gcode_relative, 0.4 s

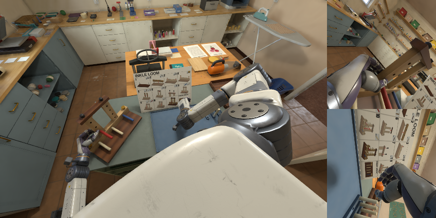R 357 -453 993, 0 -81 -59, 99 -7 9, 25, tips 15 27 124, 21 67 125, 4 67 125, -12 68 122, -28 69 110. L 559 115 997, 40 -91 -10, -92 -40 -2, 16, tips 17 -32 124, 20 -63 126, 5 -63 126, -12 -63 122, -27 -59 108. Base. Camera 104 -44 1610, 45 -34 -82, -61 -79 0

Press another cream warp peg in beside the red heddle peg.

T1 G91 G1 X-17.6 Y-102.9 Z-0.6 A-16.5 B3.6 C14.4 S24.9
T2 G91 G1 X0.0 Y0.0 Z0.0 A0.0 B0.0 C0.0 S1.3
